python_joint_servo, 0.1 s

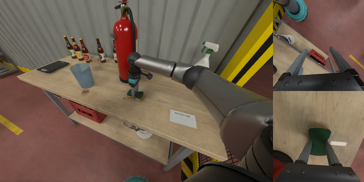R joints 72 37 -74 80 75 -93 -5, 481 -181 19, 0 0 -100, -71 71 0, 40. L joints 112 60 -91 81 -82 110 -158, 419 350 240, 0 0 -100, 0 100 0, 80. Torso joints 267. Camera 87 -31 424, 69 -28 -66, -38 -93 0
right.servo_j([1.262, 0.653, -1.287, 1.395, 1.317, -1.617, -0.083])
right.gripper.move(0.040)
left.servo_j([1.957, 1.054, -1.583, 1.416, -1.426, 1.919, -2.755])
left.gripper.move(0.080)
torso.move(0.267)

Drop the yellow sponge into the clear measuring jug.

right.servo_j([1.263, 0.632, -1.290, 1.370, 1.310, -1.614, -0.086])
right.gripper.move(0.038)
left.servo_j([1.956, 1.052, -1.583, 1.412, -1.427, 1.918, -2.757])
